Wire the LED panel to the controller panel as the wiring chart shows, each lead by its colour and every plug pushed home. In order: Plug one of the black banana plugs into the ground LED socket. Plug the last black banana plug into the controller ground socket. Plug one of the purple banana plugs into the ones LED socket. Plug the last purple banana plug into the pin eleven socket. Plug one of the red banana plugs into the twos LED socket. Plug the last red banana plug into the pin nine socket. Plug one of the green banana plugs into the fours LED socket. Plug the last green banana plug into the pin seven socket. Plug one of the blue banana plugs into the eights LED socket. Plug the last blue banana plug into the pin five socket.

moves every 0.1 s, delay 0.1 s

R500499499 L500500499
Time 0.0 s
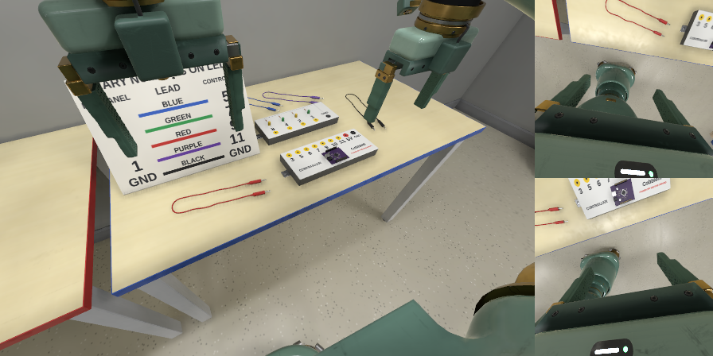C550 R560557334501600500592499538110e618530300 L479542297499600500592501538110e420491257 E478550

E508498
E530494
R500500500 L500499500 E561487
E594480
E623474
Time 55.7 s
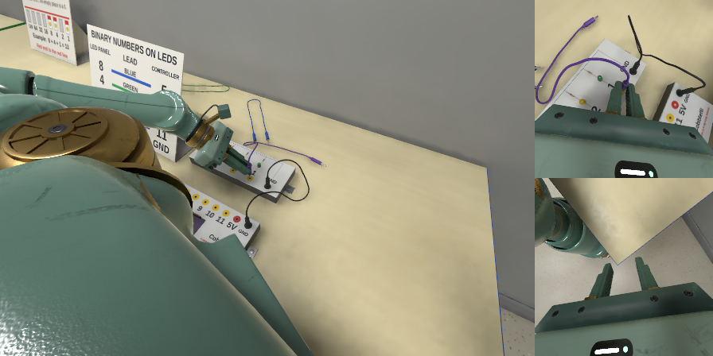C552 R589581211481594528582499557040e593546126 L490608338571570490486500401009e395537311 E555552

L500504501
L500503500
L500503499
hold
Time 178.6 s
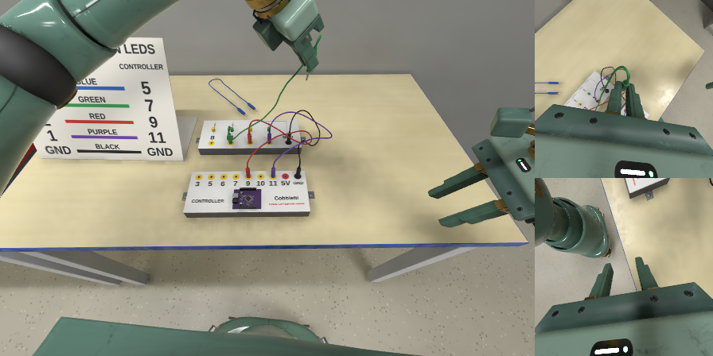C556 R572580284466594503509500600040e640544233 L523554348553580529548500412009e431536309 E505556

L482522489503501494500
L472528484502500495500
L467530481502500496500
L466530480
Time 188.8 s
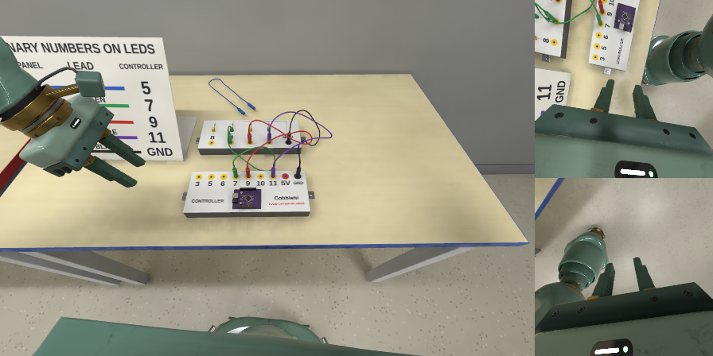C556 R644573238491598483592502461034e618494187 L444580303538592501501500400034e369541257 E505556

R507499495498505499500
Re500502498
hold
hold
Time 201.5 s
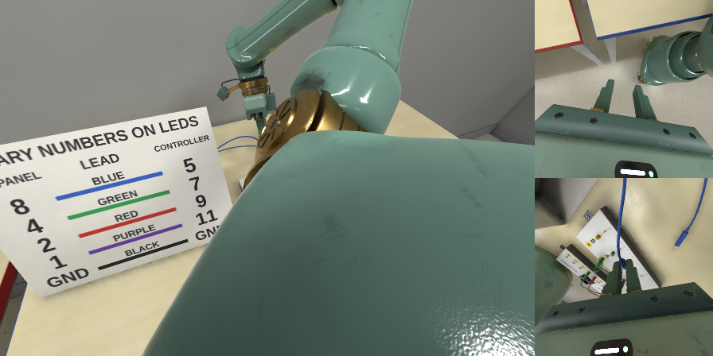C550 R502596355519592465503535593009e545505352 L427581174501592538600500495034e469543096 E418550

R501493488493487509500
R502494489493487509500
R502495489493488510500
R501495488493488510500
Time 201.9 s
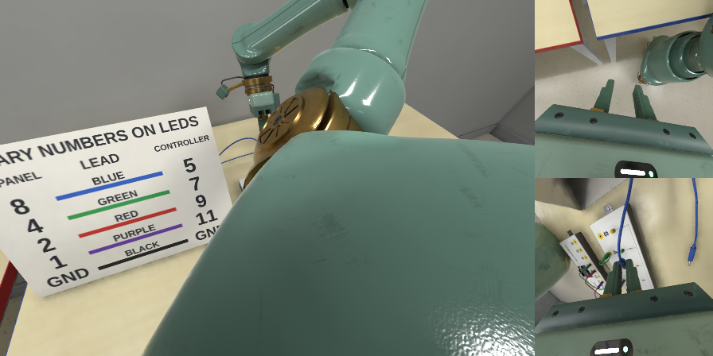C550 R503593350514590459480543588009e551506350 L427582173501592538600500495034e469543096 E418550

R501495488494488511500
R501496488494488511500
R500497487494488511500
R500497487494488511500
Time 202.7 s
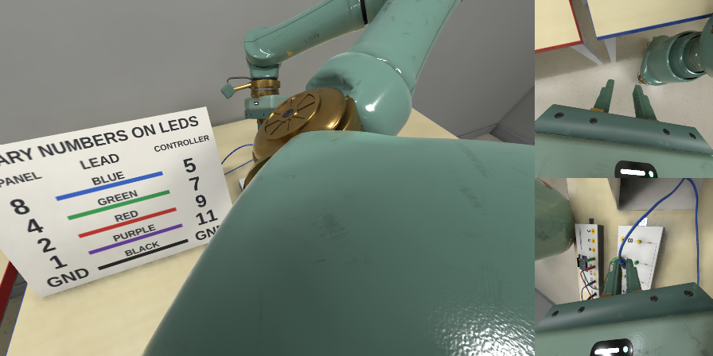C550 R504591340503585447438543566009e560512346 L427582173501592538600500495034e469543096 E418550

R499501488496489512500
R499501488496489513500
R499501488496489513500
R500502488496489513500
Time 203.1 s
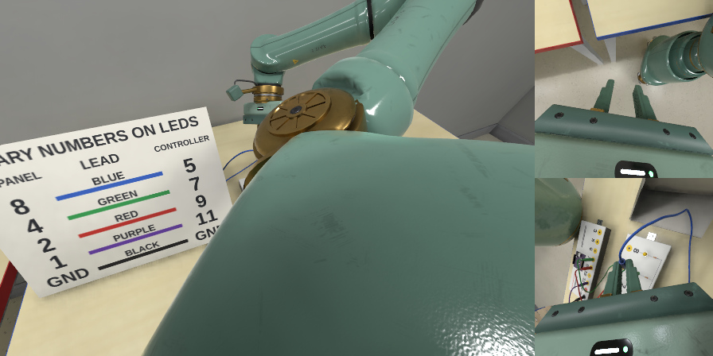C550 R503592336496581441421534551009e565518345 L427582174501592538600500495034e469543096 E418550

R500502487496490513500
R499502486497490513500
R499502486498490514500
R499502487498490514500
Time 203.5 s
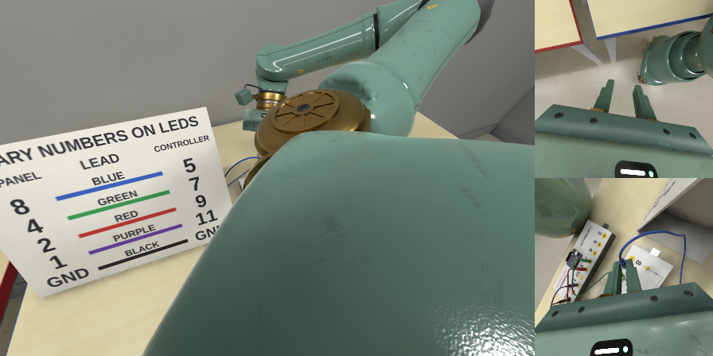C550 R503593330491577437409520537009e569523343 L427582173501592538600500495034e469543096 E418550

R499503488497490514500
R499505490497490513500e507519496
R499510492498493509500
R500515494499496505500
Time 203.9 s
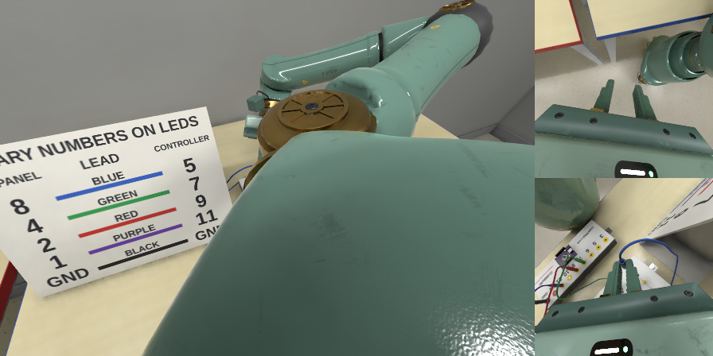C550 R503595326485572432403502523009e572530341 L427581174501592538600500495034e469543096 E418550

R500519497
R499522498
R499520499
R500514499
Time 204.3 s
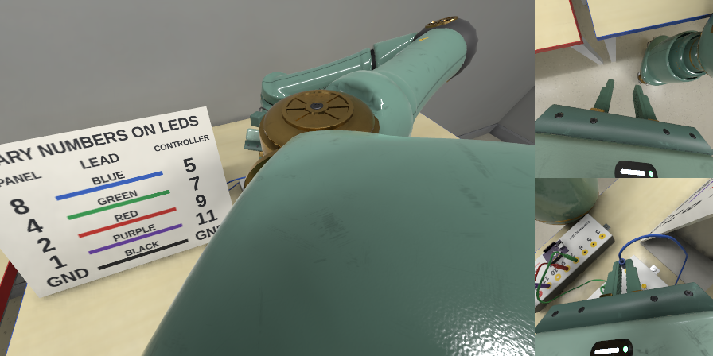C550 R502604324485571431402500521009e572535342 L427581173501592538600500495034e470543096 E418550

R500507500
hold
R500500500
hold
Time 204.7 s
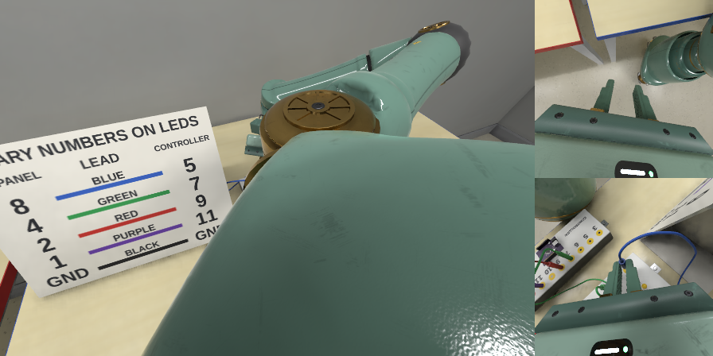C550 R502607324485571431402500521009e571536343 L427581173501592538600500495034e470543096 E418550

hold
hold
R500501500
R500503500
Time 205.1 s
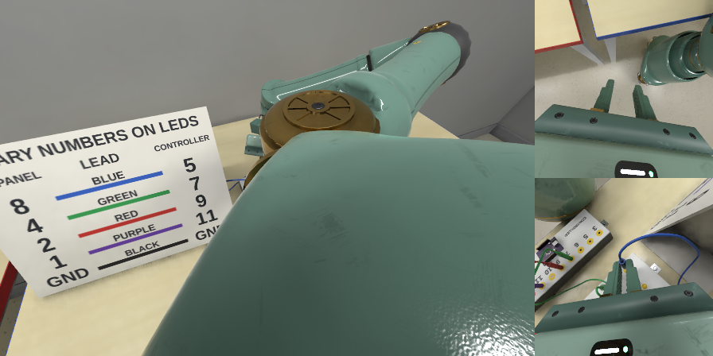C550 R502607324485571431402500521009e571536343 L427581173501592538600500495034e470543096 E418550

R500504501
R500504501
R500504501e501505500
R500503500
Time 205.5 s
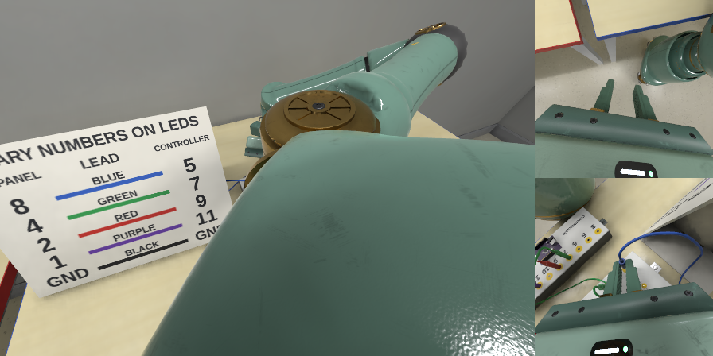C550 R502608324485571431402500521009e570537344 L427581173501592538600500495034e470543096 E418550

R500503500
R500502499
hold
hold
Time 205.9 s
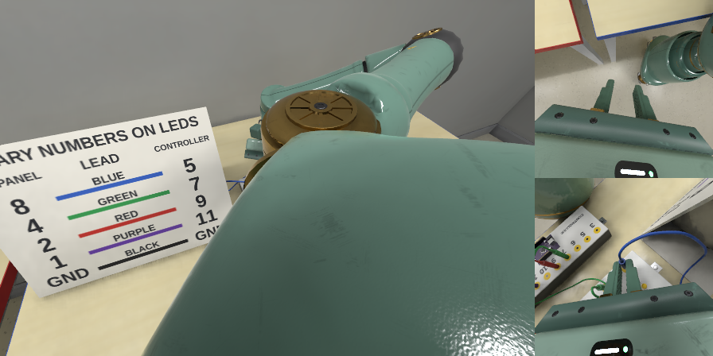C550 R502610324485571431402500521009e570539344 L427582174501592538600500495034e469543096 E418550

R500501500
R500502500
R500504501
R501505501
R500506501
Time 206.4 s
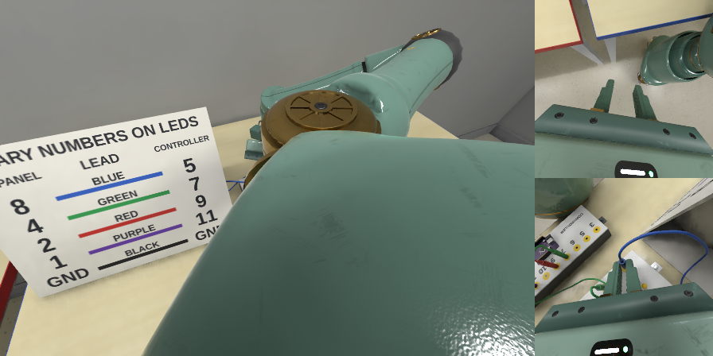C550 R502611324485571431402500521009e570539344 L427582174501592538600500495034e469543096 E418550

R500506501
R500506501501500500500
R500507501
R500507501
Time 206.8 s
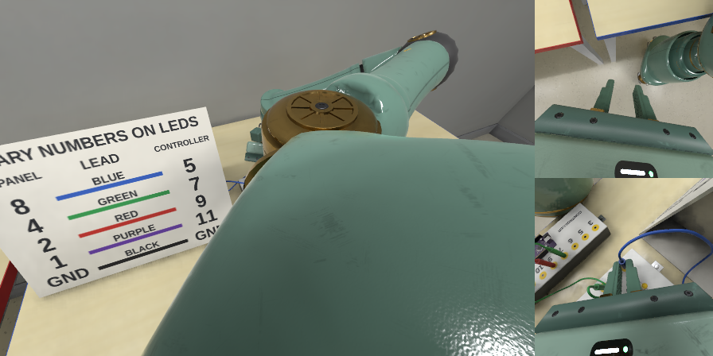C550 R502612325485570431402500521009e569540345 L427582174501592538600501495034e469543096 E418550

R500505500
R500505500
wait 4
R500504500
R500503500
R500502500
R500500500
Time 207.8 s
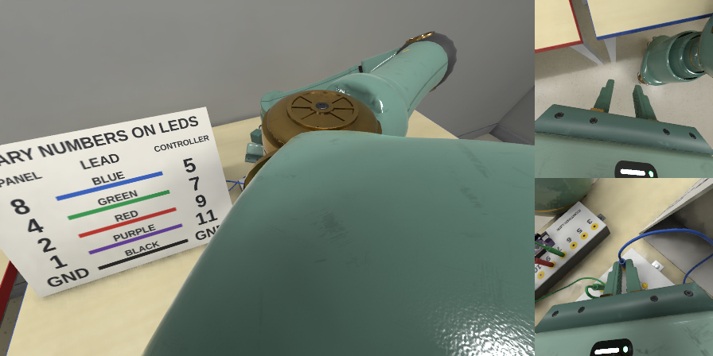C550 R502613324485570431402500521009e569540345 L427582174501592538600500495034e469543096 E418550

hold
R501499501
hold
hold
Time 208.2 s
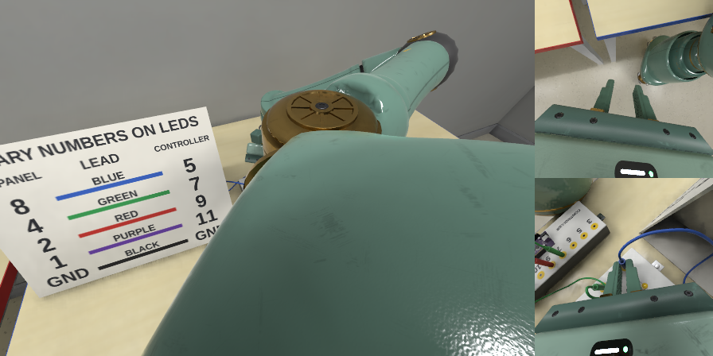C550 R502613324485571431402500521009e570540345 L427582174501592538600500495034e469543096 E418550

R500499501500500500519
hold
hold
hold
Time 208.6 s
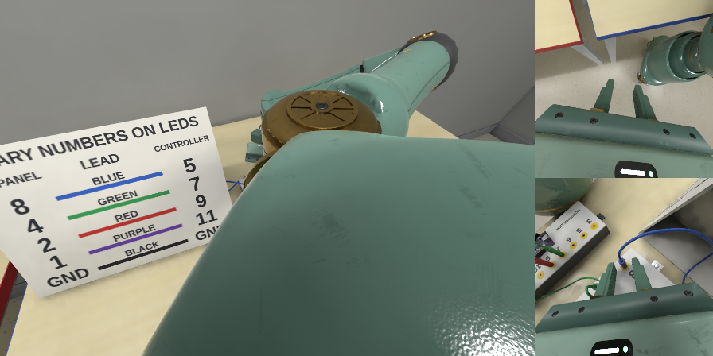C550 R502613325485571431402500521028e570540345 L427581173501592538600501495034e469543096 E418550

R501497501
R502494505
R503489510
R504485515
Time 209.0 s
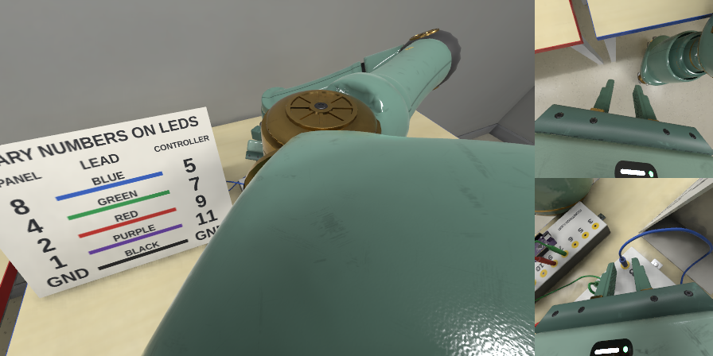C550 R502611326485571431402500521028e570539344 L427582173501592538600500495034e469543096 E418550

R505483517501501499500e502492498
R504483519502502496500
R504484519504504492500
R504486518506505489500
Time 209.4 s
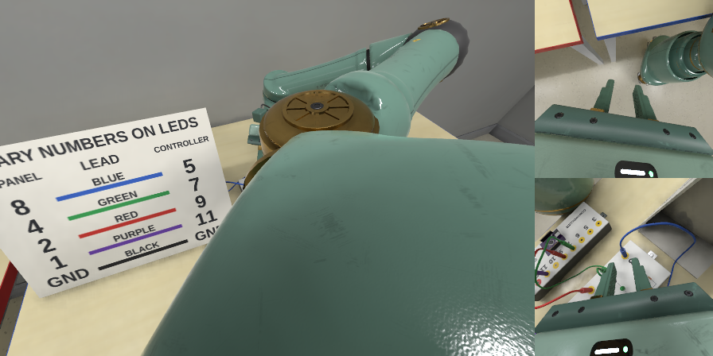C550 R504605334486573433403503523028e570536344 L427582174501592538600501495034e469543096 E418550

R504487516507506488506
R504488515507507487500
R505489515507507487500
R505490516507507487500
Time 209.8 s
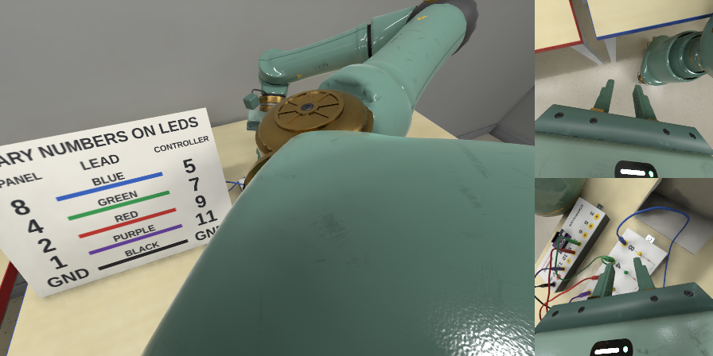C550 R505599340494581442407517533034e568527345 L427582174501592538600500495034e469543096 E418550

R504490516508508487500
R503490516508508488500e493487501
R503491516509508489500
R504492517509508489500
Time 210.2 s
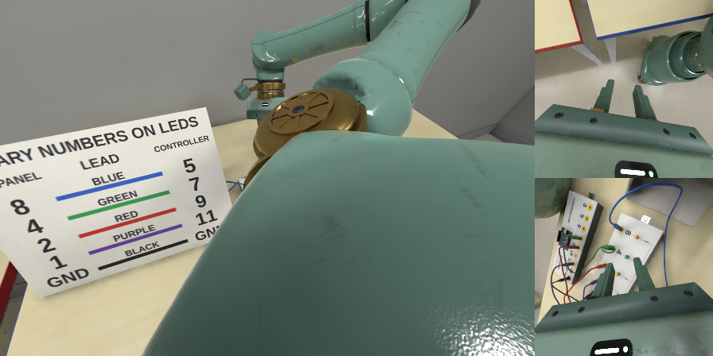C550 R507594347503588452416528546034e565520346 L427582174501592538600500495034e469543096 E418550

R504492517509508489500
R503493516509508489500
R502495516510509490500
R501497516511509490500
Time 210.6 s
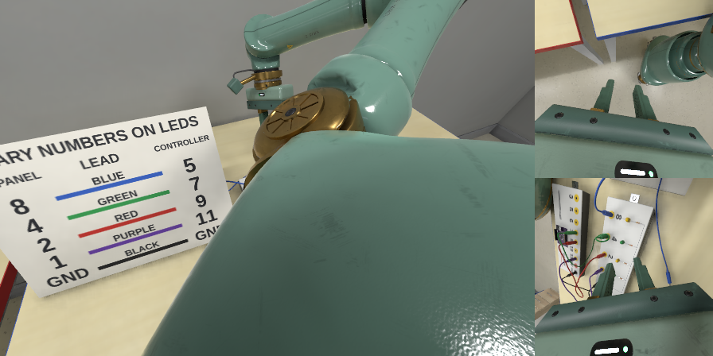C550 R508591354513592463428534560034e561514346 L427581173501592538600501495034e469543096 E418550

R501499517511509491500
R501500516511509492500
R501499516511509492500
R502498516511509492500e491494504
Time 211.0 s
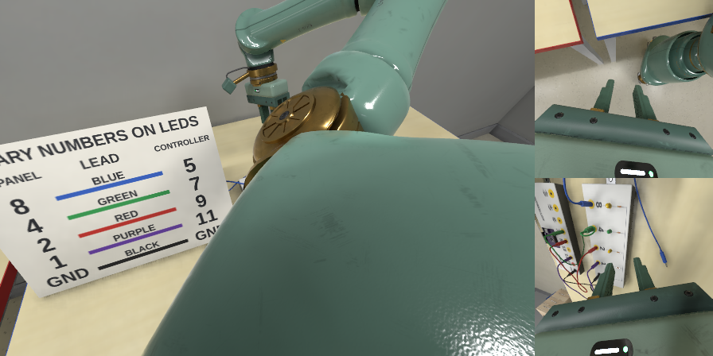C550 R508590360520595476441531574034e557509348 L427581173501592538600500495034e469543096 E418550

R501499516511509492500
R500500516512509492500
R499500516512509493500
R499501516513509494500
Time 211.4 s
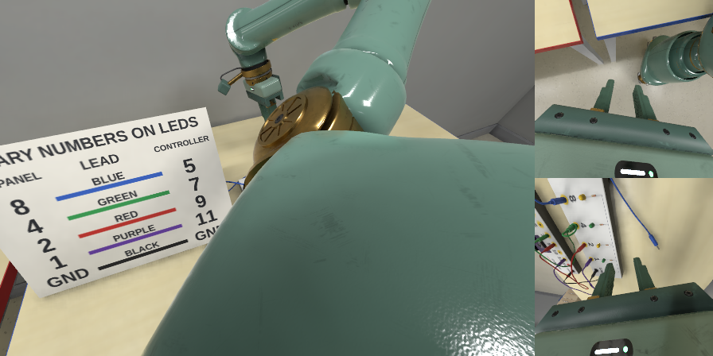C550 R508590367529595489455524586034e552507350 L427582173501592538600500495034e469543096 E418550

R500502516513509495500
R500503515513508495500
R499503514512508495500
R499504512511508495500
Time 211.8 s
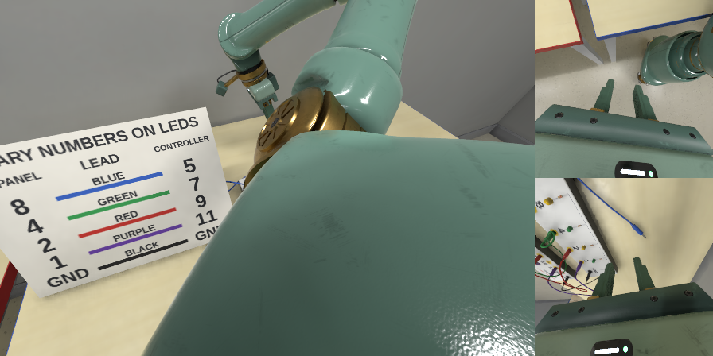C550 R508592374536593502468511594034e547505351 L427582174501592538600500495034e469543096 E418550

R499504510509506496500
R499502508507504498500e494503504
R499501505505503499500
hold
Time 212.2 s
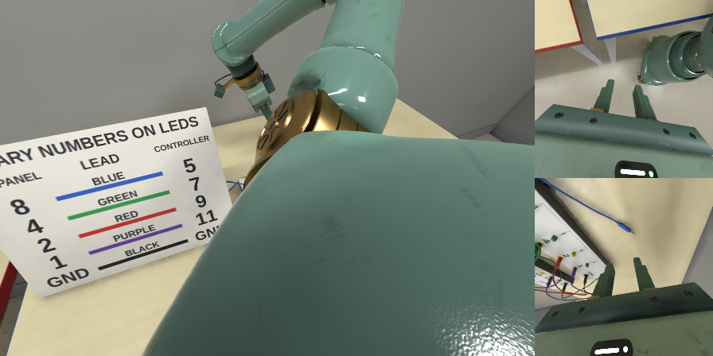C550 R507593377541591510477500597034e542505354 L427582174501592538600500495034e469543096 E418550

hold
hold
R501501500500498499500
R501503501500495499500
R501506501501493498500
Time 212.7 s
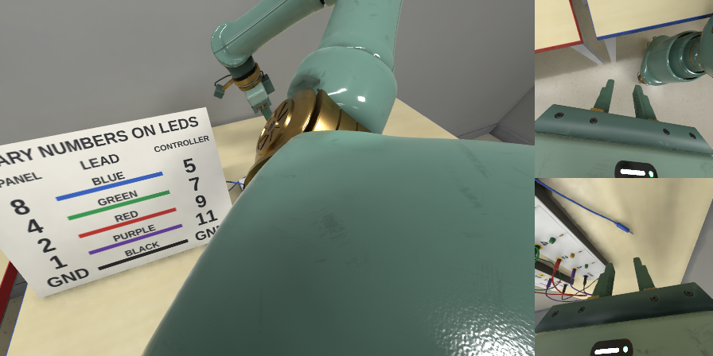C550 R507593378542590511477499597034e542506354 L427582174501592538600500495034e469543096 E418550

R501509501502491497500
R502511501503489497500
R502512502503487497500
R502513503502486496500
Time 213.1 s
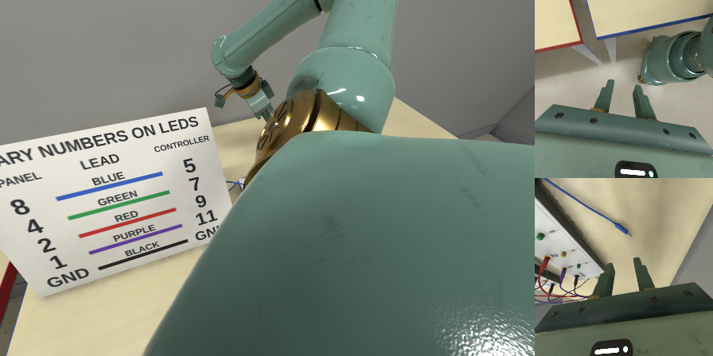C550 R507597378543588518464498593034e541507355 L427582173501592538600500495034e469543096 E418550

R502514503502487496500
R502514503503487496500
R502513503503486496500e498510504
R502513502503486496500
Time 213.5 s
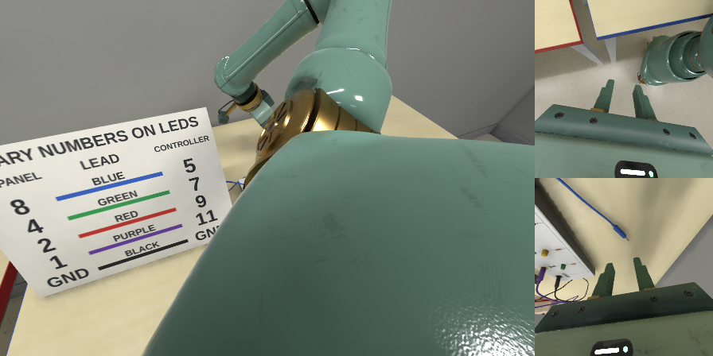C550 R508603380543585530447498585034e539510357 L427582173501592538600500495034e469543096 E418550

R501513502503487496500
R501512502503487496500
R501512502502487497500
R501512502502488497500
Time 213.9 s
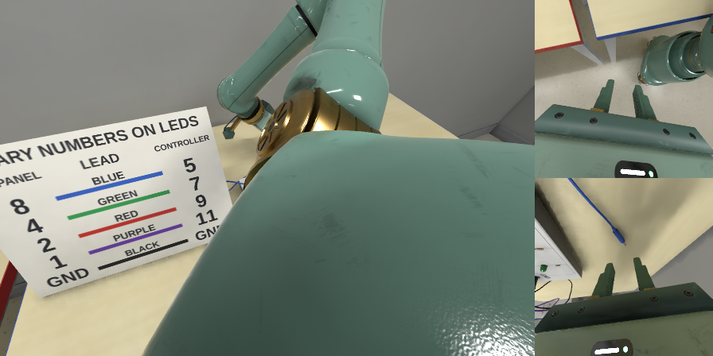C550 R509608381541581542431498572034e538514359 L427581173501592538600500495034e470543096 E418550

R501510502502489497500
R500508501502492497500
R500505500501495498500
R500502500501497499500
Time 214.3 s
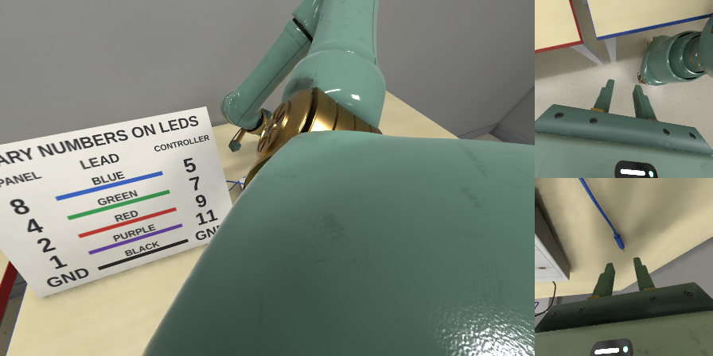C550 R509613382538578550421500561034e536516360 L427581173501592538600500495034e469543096 E418550

hold
hold
hold
R501502500501500500500
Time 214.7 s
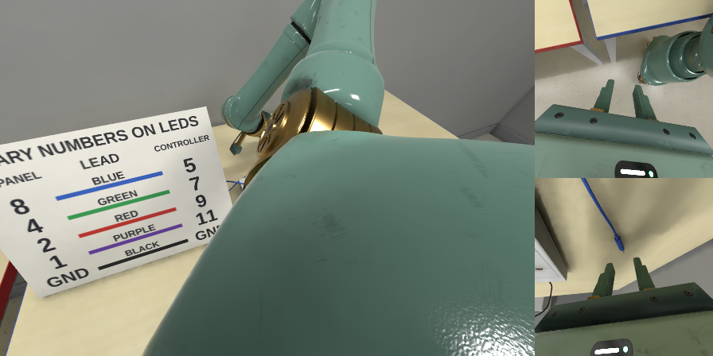C550 R509613382537577552419500559034e535517361 L427581173501592538600500495034e469543096 E418550

R501504499502499499500
R500507499504498497500
R499508498505497496500
R499511499505497497500
